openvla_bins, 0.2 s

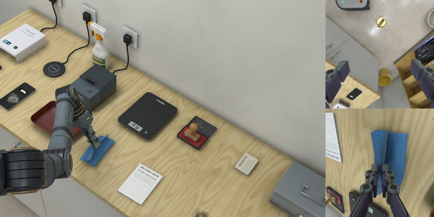R -261 132 1714, 37 79 50, -79 -2 62, 5. L -934 21 1282, -7 67 74, -99 6 -16, 106. Camera 1431, 7 -67 -74

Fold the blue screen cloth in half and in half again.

122 131 136 127 130 126 15 128 128 128 128 128 128 255
